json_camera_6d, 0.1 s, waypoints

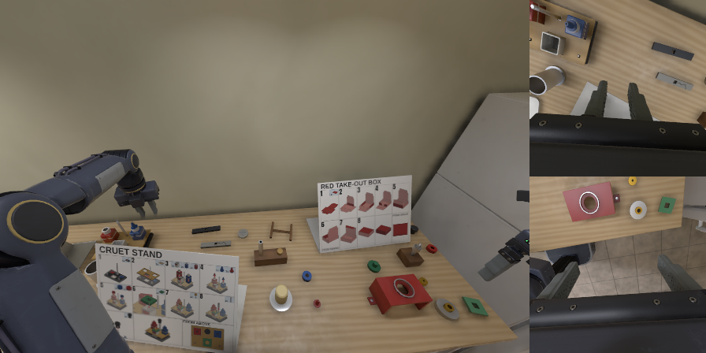R 531 206 402, 0 81 59, 100 -1 1, 110. L -412 124 673, -6 73 68, 94 -19 29, 29. Base. Camera 743, 0 -80 -60
{"right": {"position": [0.531, 0.206, 0.402], "rotation": [-0.012, -0.593, 0.805, 1.000, -0.007, 0.009], "gripper": 0.110}, "left": {"position": [-0.412, 0.124, 0.673], "rotation": [-0.337, -0.654, 0.677, 0.939, -0.186, 0.289], "gripper": 0.029}, "base": [0.000, 0.000, 0.000]}

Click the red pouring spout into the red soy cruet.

{"right": {"position": [0.532, 0.206, 0.402], "rotation": [-0.012, -0.594, 0.804, 1.000, -0.007, 0.010], "gripper": 0.110}, "left": {"position": [-0.314, 0.144, 0.645], "rotation": [-0.423, -0.668, 0.612, 0.900, -0.232, 0.369], "gripper": 0.029}, "base": [0.000, 0.000, 0.000]}
